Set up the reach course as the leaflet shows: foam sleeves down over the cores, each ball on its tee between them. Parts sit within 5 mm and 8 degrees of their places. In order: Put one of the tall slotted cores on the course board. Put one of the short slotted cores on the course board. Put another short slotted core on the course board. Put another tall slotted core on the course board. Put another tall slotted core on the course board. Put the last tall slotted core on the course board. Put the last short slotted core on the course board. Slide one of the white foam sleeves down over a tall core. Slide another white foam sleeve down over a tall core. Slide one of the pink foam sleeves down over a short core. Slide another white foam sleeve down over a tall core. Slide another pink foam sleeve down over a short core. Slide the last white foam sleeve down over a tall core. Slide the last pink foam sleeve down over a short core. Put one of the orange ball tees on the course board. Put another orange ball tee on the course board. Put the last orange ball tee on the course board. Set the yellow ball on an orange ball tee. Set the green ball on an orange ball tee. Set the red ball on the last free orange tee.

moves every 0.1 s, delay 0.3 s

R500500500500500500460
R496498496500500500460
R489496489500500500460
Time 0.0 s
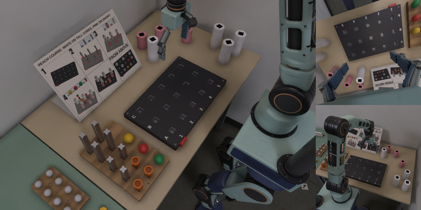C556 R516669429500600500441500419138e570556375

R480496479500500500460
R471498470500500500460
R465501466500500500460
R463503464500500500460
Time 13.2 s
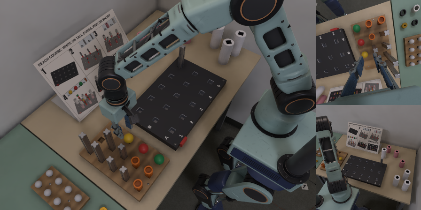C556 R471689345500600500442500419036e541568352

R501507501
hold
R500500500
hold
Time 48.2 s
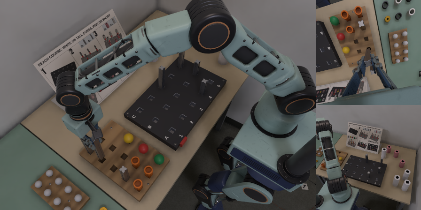C556 R450685340500600499443499418019e530579353

R536485535500501499500
R537493535
R538497535
R539500537
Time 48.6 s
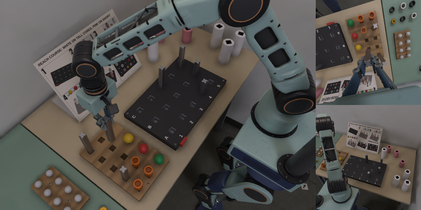C556 R464674353499600499442499418019e544566359

R537502536
R537505536
R538507536
R538509535
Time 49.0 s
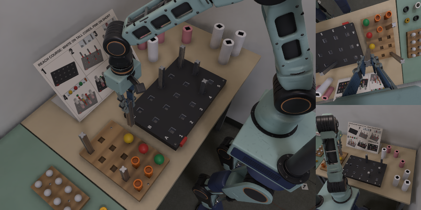C556 R480674369499600499442499418019e556559363

R537510535
R536513535
R534516533
R529519527
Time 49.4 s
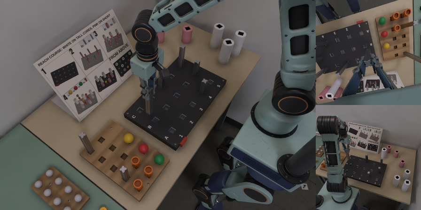C556 R497678384499600499442499418019e566555366

R522521520
R511519511
R503515503
R500509500
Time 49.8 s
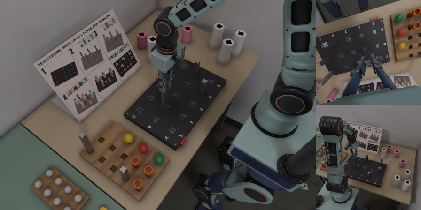C556 R510686396500600499442499418019e568555370

R500504500
hold
hold
hold
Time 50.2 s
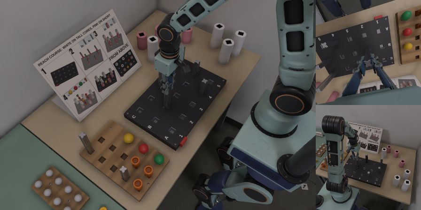C556 R511691397500600499442500418019e565556372

R500501500
R500503500
R500504500
R500505500
R500505500
R500505500
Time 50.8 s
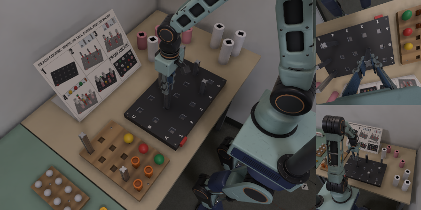C556 R511692397500600499442500418019e565557372

R500505500
R500505500
R500506500500501500500
R500506500
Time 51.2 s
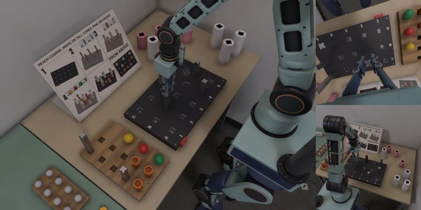C556 R511694397500600500442499418019e563558373

R500506500
R500505500
R500505500
R500505500
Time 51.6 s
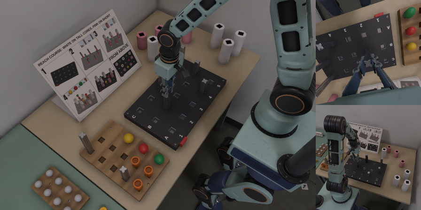C556 R511697397500600500441500419019e561559374

R500505500
hold
hold
R500500500
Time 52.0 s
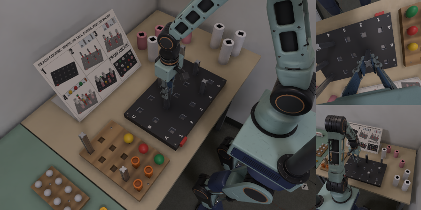C556 R511699397500600500441500419019e560559375

hold
hold
hold
R500500500500500500515
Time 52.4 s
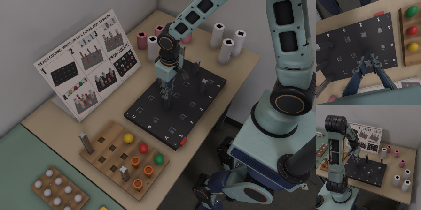C556 R511699397500600500441500419019e560559375

R500500500500500500511
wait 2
R500499500
R500492500
R500482500
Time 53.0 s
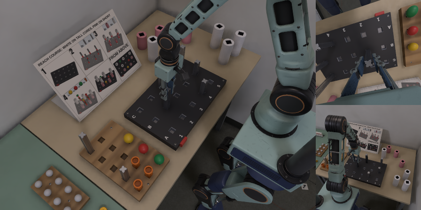C556 R511699397500600500441500419030e560559375

R500468499
R499456498
R490455493
R479459486
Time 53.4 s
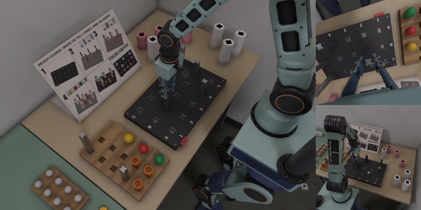C556 R511693397500600500441500419030e565556372

R469469479
R463478475500499499506
R459486472
R458492472
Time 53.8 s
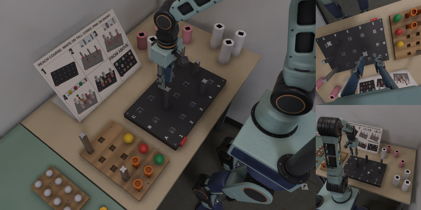C556 R505674393499600500441500419030e571553366

R457496471
R457498471
R458501471
R458503471
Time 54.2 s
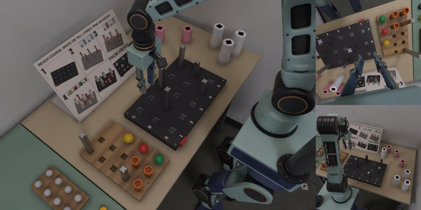C556 R487669381501600500442500419036e560557366

R458505471
R458506471
R458508472499500501500
R458511472
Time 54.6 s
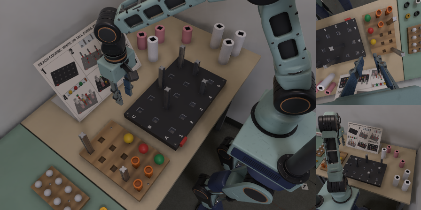C556 R468669368501600500442500419036e546565364

R459513472
R461515472
R468518478
R476521484
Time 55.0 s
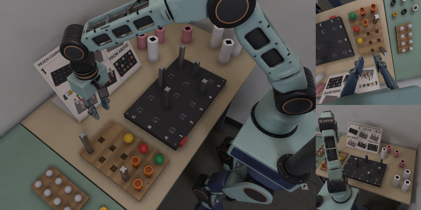C556 R449673356501600499442500419036e530578359

R487519492
R496515497
R499509500
R500504501
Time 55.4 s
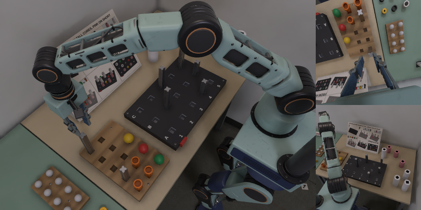C556 R437681347501600499442500419036e521591355

hold
hold
hold
hold
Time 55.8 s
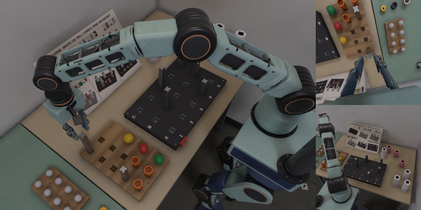C556 R436685347500600499442500419036e520591355

R499507501
R498516501500499501500
R499525501
R500528500
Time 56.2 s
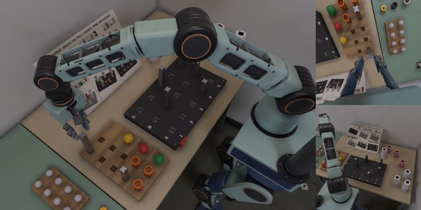C556 R436686347500600499442499419036e520592355

R500524500
R500517500
R500509500
hold
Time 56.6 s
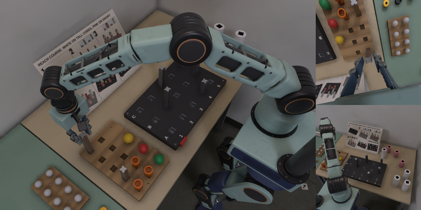C556 R436697347500600499443499418036e518595356

hold
R500500500500500500464
hold
hold
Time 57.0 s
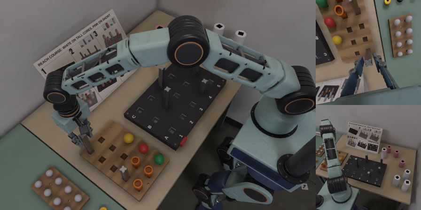C556 R436699347499600499443499418036e517596356

hold
hold
hold
R500498499
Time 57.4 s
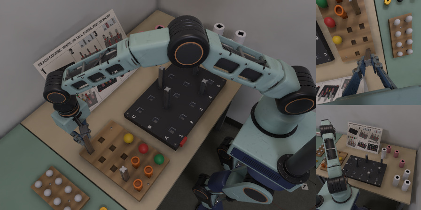C556 R436699347499600499443499418019e517596356

R500488499
R501476500
R503462503
R508454508
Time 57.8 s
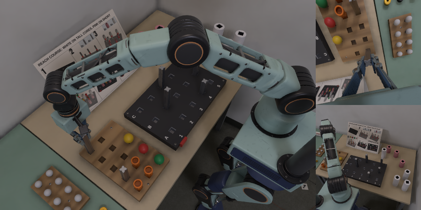C556 R436698347500600499443499418019e518595356

R518457518
R528467528
R533479535500501499500
R536488537
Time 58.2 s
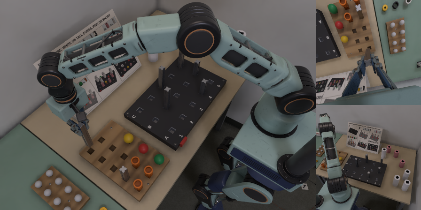C556 R440680351499600499443499418019e525585358

R538497538
R539502539
R538507539
R538510538
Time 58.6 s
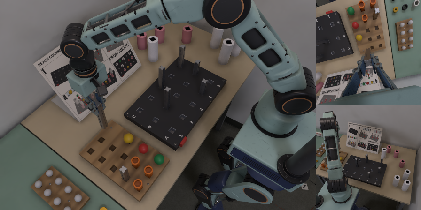C556 R455674367499600499442498419019e538571364

R536514536
R535517535
R530522530
R522524523500500499500
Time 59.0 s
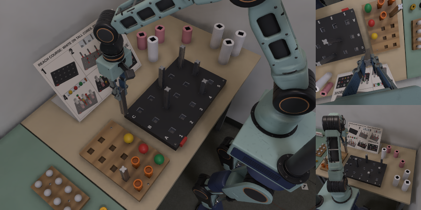C556 R472678383499600499442499419019e548565370

R512523513
R503517504
R500510499
R500504499
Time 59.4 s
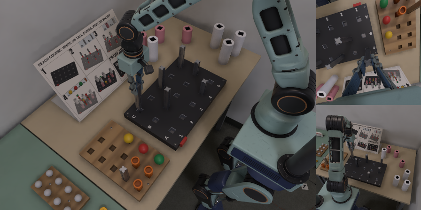C556 R482688394500600499442499418019e550565375

hold
hold
hold
hold
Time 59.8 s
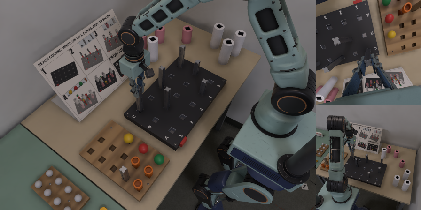C556 R482691394500600499442499418019e548566375

R499502500
R498504500501500501500
R498505500
R500505500
R501505500
R500505500
